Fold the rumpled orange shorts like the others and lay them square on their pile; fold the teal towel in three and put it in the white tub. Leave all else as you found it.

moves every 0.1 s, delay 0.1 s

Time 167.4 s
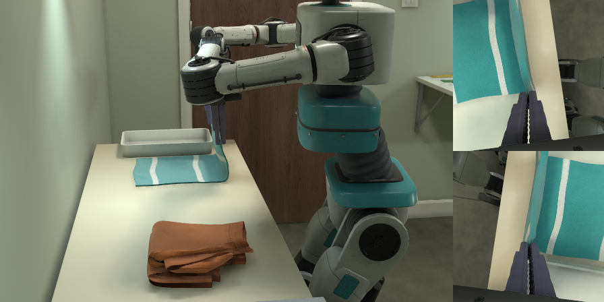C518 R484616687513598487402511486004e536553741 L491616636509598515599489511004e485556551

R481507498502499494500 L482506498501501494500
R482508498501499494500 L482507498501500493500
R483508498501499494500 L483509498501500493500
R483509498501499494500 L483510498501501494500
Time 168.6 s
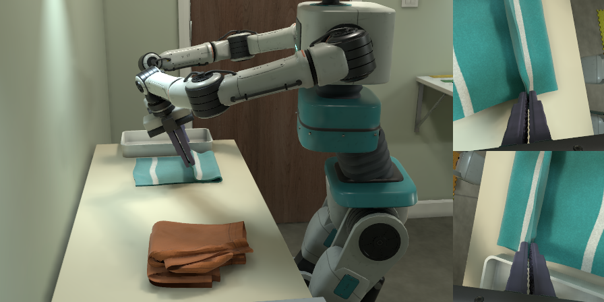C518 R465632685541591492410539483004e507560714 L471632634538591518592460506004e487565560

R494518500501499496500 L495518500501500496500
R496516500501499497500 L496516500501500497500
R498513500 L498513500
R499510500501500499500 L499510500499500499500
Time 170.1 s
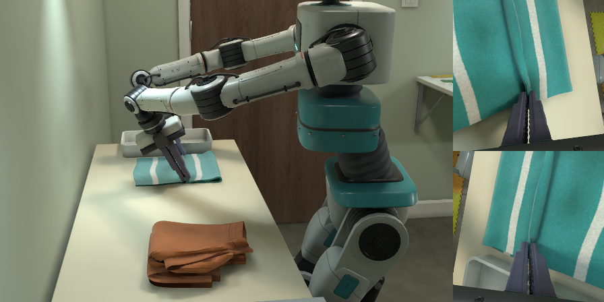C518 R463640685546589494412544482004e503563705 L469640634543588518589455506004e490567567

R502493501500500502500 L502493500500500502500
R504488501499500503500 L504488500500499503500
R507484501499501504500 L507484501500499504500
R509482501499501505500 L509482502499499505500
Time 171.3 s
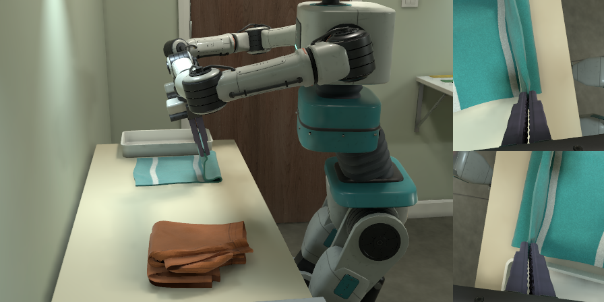C518 R479621687521597490403519485004e526555734 L485621636518597516598480510004e485560551

R519492503498501507500 L520492503499499507500
R521495503499501506500 L521495503499499507500
R522498503499501506500 L521497503499500506500
R521500503499501506500 L522500503499500506500
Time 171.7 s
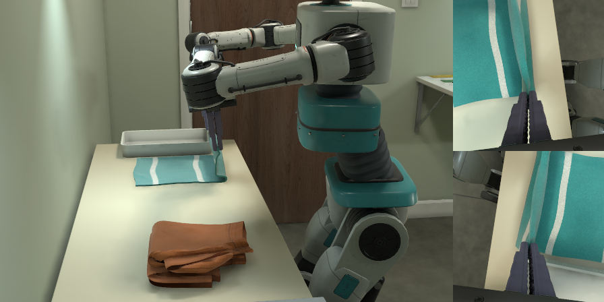C518 R487619688512599488402510486004e539552742 L493619637509598515599490511004e485557552

R519502502499501505500 L520502503499499505500
R511503501 L510503501
R500502500500500499500 L499502500500500499500
R488502499500499496500 L489502498500501496500
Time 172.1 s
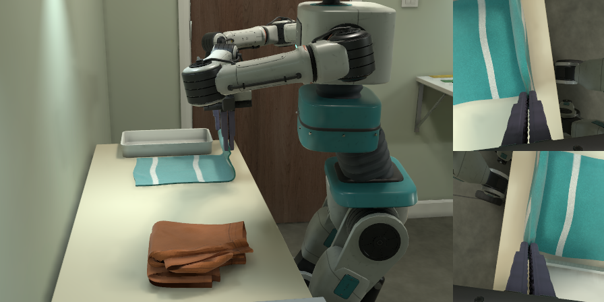C518 R492620689508599487401506487004e545551744 L498620638505599515599493512004e485557553

R480501498501499494500 L481501497501501494500
R478502498501499493500 L478502497501501493500
R479504497501499494500 L479504497501501494500
R480506497502499494500 L480506498501501494500
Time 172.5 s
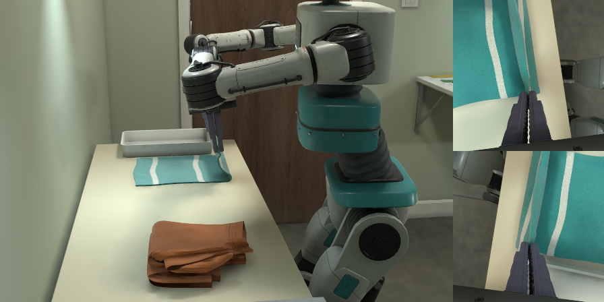C518 R483621688518598488403517485004e533555738 L489621637515598515598483510004e485559551

R480509497502499493500 L480509498501501493500
R481511498502499493500 L482511497501501492500
R483513498501499493500 L483513497502501492500
R485514498501499492500 L484514498502501493500
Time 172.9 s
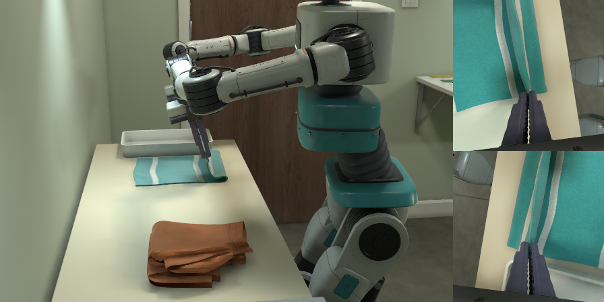C518 R475626687530595490405528484004e521558729 L481626635527595517595471508004e486562552

R486516498502499492500 L486516498501501493500
R487518499502498493500 L488518499501501492500
R489519499502498493500 L489519499501501492500
R492518499501499493500 L492518499501501493500
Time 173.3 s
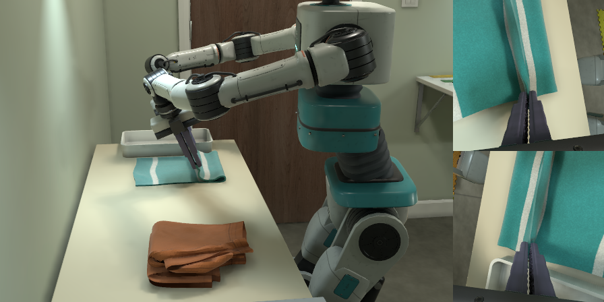C518 R469634686542591493410540483004e510562718 L475634635539590518591460506004e488566558

R494516499501499495500 L494516499501501495500
R496513499501499497500 L496513499500500497500
R498510500501500498500 L497510499500500498500
R499506500
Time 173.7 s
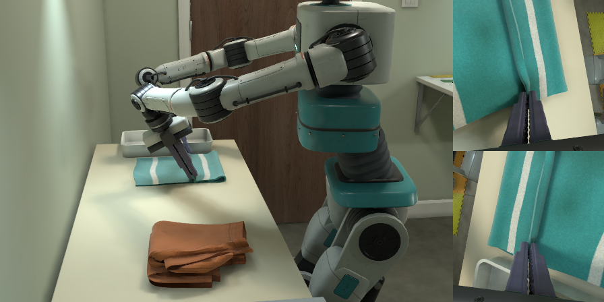C518 R467640686547588494413546482004e506564710 L473640634544588518589454505004e489568564

R500502500500500499500 L500502500
hold
L500500500500500499500
hold
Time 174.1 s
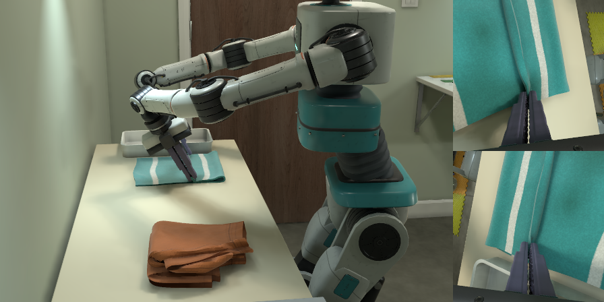C518 R467640686548588494413546482004e506564709 L473640634545587519588454505004e489569564

hold
R500499500500500500514 L500499500500500500514
R499498500 L500498500
hold
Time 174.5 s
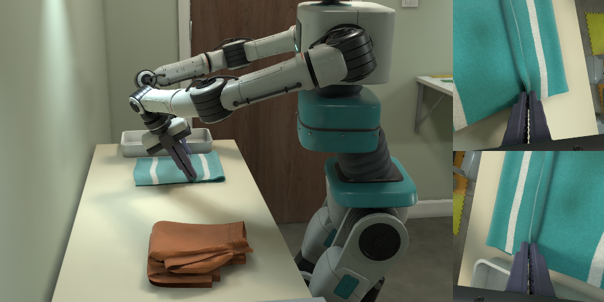C518 R467640686547588494413546482004e506564710 L473640635545587519588454505004e489568564

R500499500
hold
hold
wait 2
R499501500500500503500 L498501500499500504500
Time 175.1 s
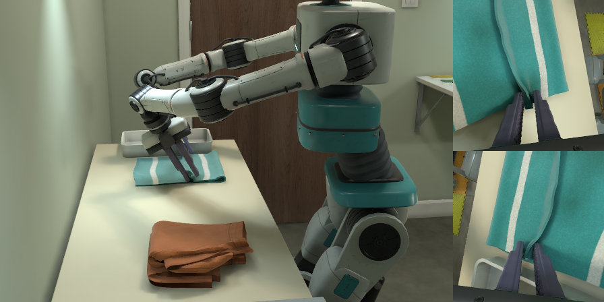C518 R467639686548588494413546482018e505564709 L473639634545587519588453505018e489568564

R498501500499501507500 L497501500498499508500
R495502500498502512500 L495501500498498512500
R493502499498502515500 L493502499498498515500
R491502498498502516500 L491502499498498516500
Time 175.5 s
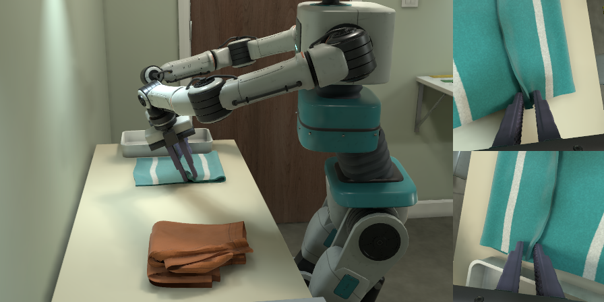C518 R464640685529595491405528484018e512564719 L471640634526595516596473508018e488567558

R488502498497503517500 L488502499499497516500
R484502499497503516500 L484501499500497516500
R481500499497502514503 L481500499500498515503
R479499498498501511500 L479499498501499511500
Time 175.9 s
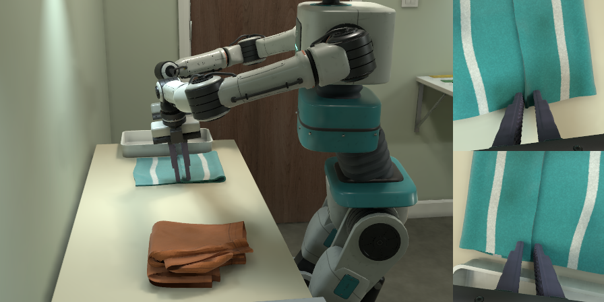C518 R458641685508599487401507486018e519563726 L464641634504599516599494512018e487564553

R479498498499501507507 L479498498501499507507
R481495498 L481495498
R484490498500500501512 L484491498501500501505
R485487498 L486487498
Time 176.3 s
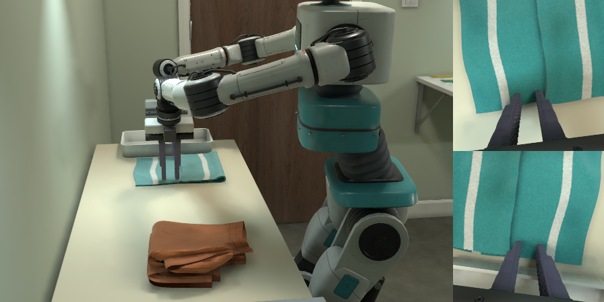C518 R450638684502599486401500487030e517563724 L456638633498598518599500513030e486562552

R485486498500500500503 L486487498501500500504
R485488498 L485488499
R484490498500500500503 L483490499
R483492498 L482492498501500500500
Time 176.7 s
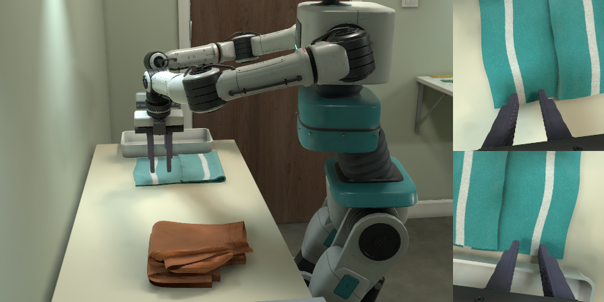C518 R443633683502599486401501487036e511561719 L449633632498598519599500513034e485560554

R482493498 L482493498501500500504
R481495498 L482494498
R482495498 L482495498501500501500
R486497498 L485497498
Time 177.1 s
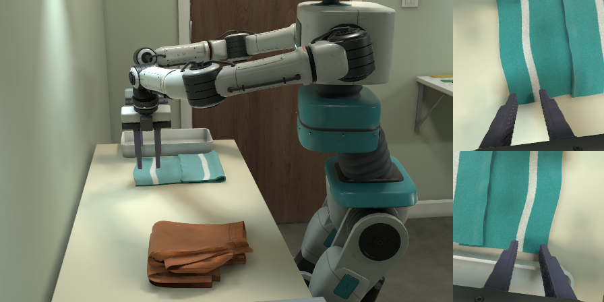C518 R435630682503599486401501487036e505559712 L441630632498598520599500513038e485558556

R489498499 L490498499
R494499500 L495499500
hold
hold
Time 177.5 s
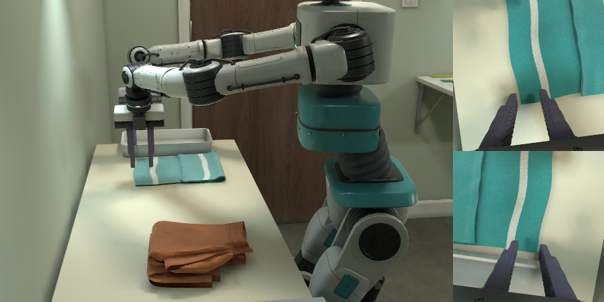C518 R432630682502599486401500487036e503558709 L438630631497598521599500513038e485558558

hold
R498503500 L498503499499500499500
R497506500501500499500 L497506499
R495510499 L496510499498500498500
R494513499502500499500 L495513498497500498500
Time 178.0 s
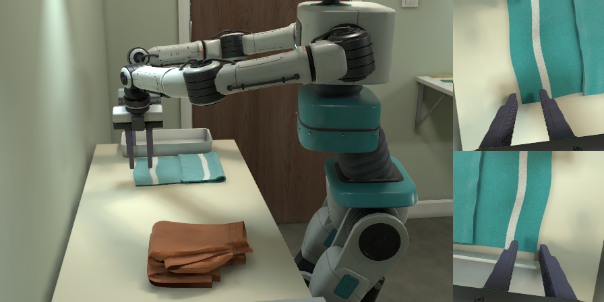C518 R431632682503599487401501487036e502559706 L437632631499598520599499512038e486558561

R495516499 L496516500497501498500
R496517499501500499500 L497518500
R498517500 L498517500498500499500
R499515500 L498515499
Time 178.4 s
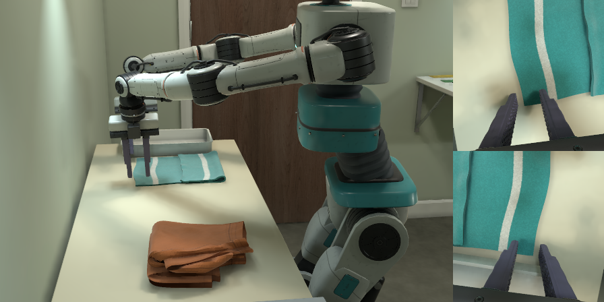C518 R429639682505599488401503487036e499561699 L436639631502599516599496512038e488561569

R499512501 L500511500
R500509500 L500508500499500501500
R500504499
hold
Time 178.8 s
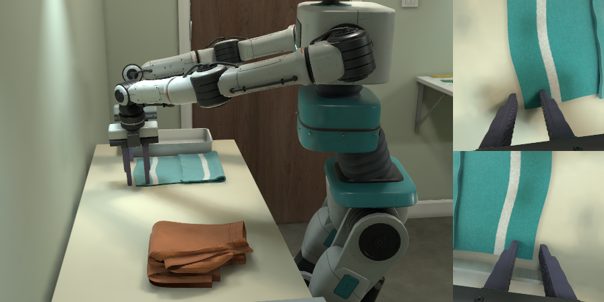C518 R429643682505599489401503487036e499562697 L436643631502599514599496512038e489562572

L499503500
hold
hold
R501503500499500500494 L501503500500500500492
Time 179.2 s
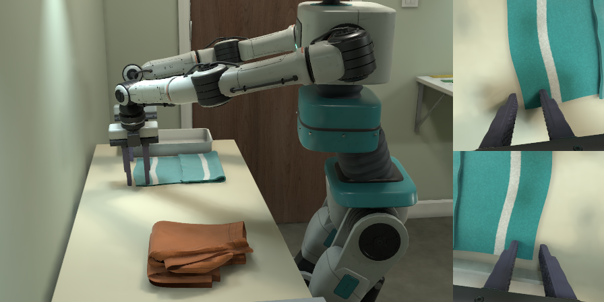C518 R429643682505599489401503487036e499562697 L436643631502599514599496512038e489562572

R502503500499500500487 L502503500500500500485
R503503500500500500500 L503503501
R504503500500500500479 L503502501500500500478
R504503501 L502503499
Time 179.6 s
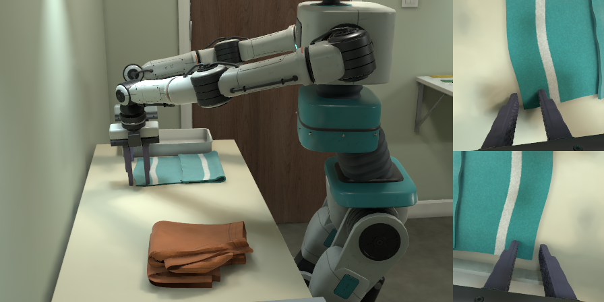C518 R430643682505599489401503487023e500563699 L437643631502599514599496512016e489562571

R503503501500500500494 L502503499500500500492
R504503501 L503503500
R504503501500500499495 L503503500
R504503501 L504503500
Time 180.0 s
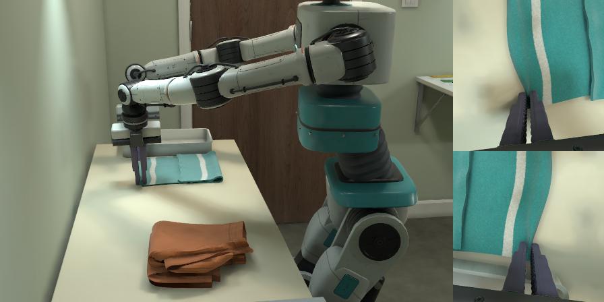C518 R431643682505599489401503487004e501563701 L438643631502599514599496512007e488562569

R504503501 L503503500
L502503500
hold
hold
